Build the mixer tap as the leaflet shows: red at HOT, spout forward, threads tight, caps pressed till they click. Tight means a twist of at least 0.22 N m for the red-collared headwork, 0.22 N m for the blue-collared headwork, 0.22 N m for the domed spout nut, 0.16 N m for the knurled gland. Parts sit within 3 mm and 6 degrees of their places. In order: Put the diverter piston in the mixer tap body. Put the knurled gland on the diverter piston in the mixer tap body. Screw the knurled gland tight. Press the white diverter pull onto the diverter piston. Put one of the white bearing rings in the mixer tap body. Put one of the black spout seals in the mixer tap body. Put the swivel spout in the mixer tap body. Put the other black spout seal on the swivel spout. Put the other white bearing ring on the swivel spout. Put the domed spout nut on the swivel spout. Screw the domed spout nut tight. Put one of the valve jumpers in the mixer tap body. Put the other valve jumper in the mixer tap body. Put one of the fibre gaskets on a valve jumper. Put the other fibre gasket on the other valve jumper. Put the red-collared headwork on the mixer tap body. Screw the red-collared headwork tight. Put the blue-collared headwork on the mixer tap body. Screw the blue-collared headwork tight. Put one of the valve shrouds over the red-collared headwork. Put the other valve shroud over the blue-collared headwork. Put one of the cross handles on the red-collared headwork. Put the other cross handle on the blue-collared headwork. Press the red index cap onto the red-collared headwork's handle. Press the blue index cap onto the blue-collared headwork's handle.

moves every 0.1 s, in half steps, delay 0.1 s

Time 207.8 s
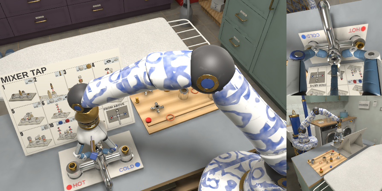C547 R462686369500600501402500522042t500471632i525514633m475515632e534588354

R500498500500390500500
R502500499500390500500
R502500499500388500500
R500500500500388500500
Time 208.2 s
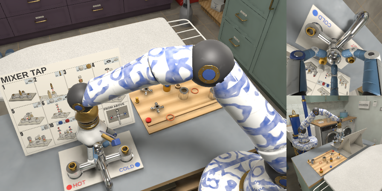C547 R463686369500600501417501444042t500471632i525514633m475515632e535590359

R500500500500390500500
R500500500500390500500
R500500500500390500500
R500500500500390500500
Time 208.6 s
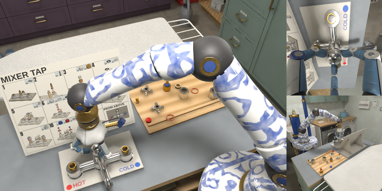C547 R462686369501600501483501401042t500471632i525514633m475515632e537591365

R500498500500396500500
R500500500500434500500
hold
R501500502500496500500
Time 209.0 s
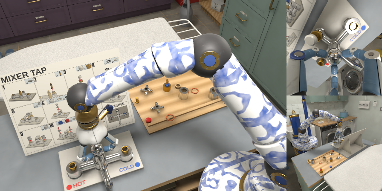C547 R462686369501600501549500413042t500471632i525514633m475515632e537594370

hold
hold
Rt500503500i498499500m502499500
Rt500505500i496498500m504498500
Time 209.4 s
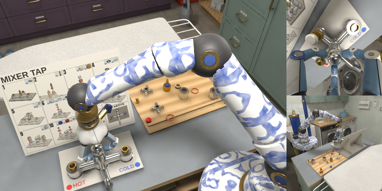C547 R463686370501600501551500414042t500471632i525514633m475515632e538594370

Ri496498500
Rt500503500i496498500m504497500
Rt500503500i496498500m504497500
Rt500498500i499500500m500499500
Rt500503498i493496496m507496496
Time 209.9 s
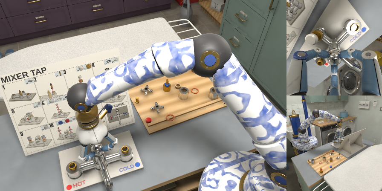C547 R463686369501600501550500414033t500476632i521512633m479512633e538594370

Rt500509495i486492491m513492491
R500498500500504500500t500513493i482490487m518490487
R500498500500516500500t500511494
R500498500500532500500
R500498500500552500500
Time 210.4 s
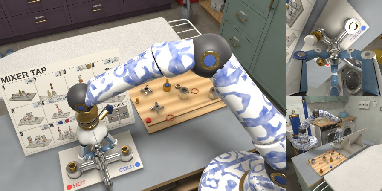C547 R463686369501600501544500410030t500477631i520511632m481511632e537593370

R500498500500570500500
R500498500500588500500
R500498500500604500500
R500498500500610500500
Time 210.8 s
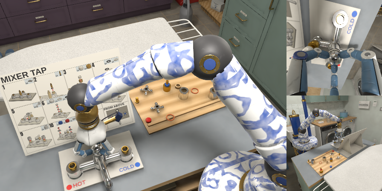C547 R463686369501600501490501401030t500478631i520511632m481511632e537592366

R500498500500610500500
R500498500500612500500
R499498498500612500500
R500498500500612500500
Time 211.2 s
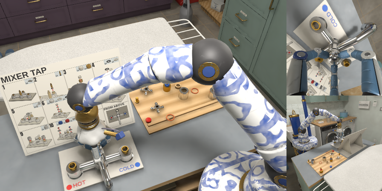C547 R463686369501600501421501439030t500477631i520511632m481511632e536590361

R500498500500610500500
R500498500500610500500
R500498500501610502500
R500498500501612502500
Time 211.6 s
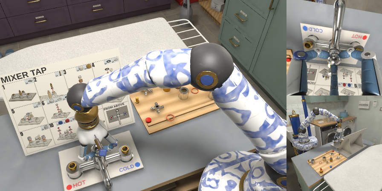C547 R463686369501600500401501514029t500477631i520511632m481511632e534589355

R500498500500612500500
R500498500500612500500
R499498498501612502500
R500498500501610502500
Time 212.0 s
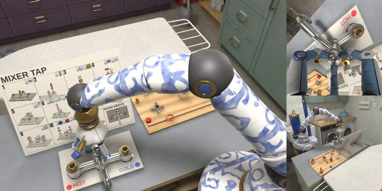C547 R463686369501600500442500581029t500477631i520511632m481511632e533589350

R500498500500610500500
R500498500500612500500
R500498500500612500500
R500498500500612500500
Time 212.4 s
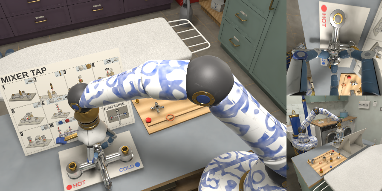C547 R463686369500600500519500598030t500477632i520511632m481511632e532589345

R500498500502602499500e491504467
R500498500502568499500t500511493i481492488m515489489
hold
R498498501500506500500i479496488m513485489
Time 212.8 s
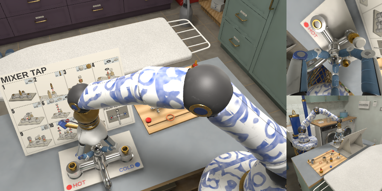C547 R463686369500600500570500572031t500477632i523508632m483515632e530589340

hold
Rt500509495i485495492m510488492
Rt500503498i494499497m504495497
Rt500499500i501500500m500501500
Rt500498500i501501500m499501500
Rt500498500i502501500m499500500
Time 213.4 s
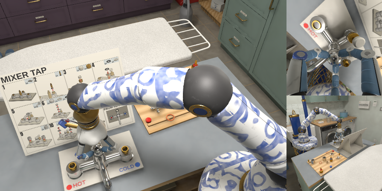C547 R462686369500600500570500571032t500476632i522508632m482516632e530589339

Rt500498500i502502500m498500500
Rt500496500i504502500m497501500
Rt500497500m497501499
Ri502502500m497501500
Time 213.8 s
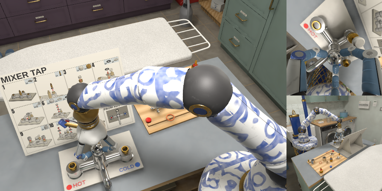C547 R462686369500600500571500571039t500472632i526510633m479517633e530589340

Ri500503500m497499500
Ri499503500m498498500
R502490499t500500501i499503500m498498500
R502480499i499502500m499498500
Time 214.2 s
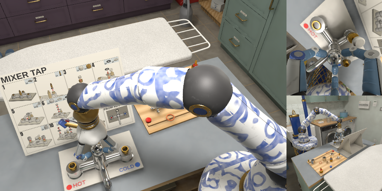C547 R462686369501600500571500571042t500471632i526513633m476516632e530589340

R500472500
R498470501
R500480500
hold
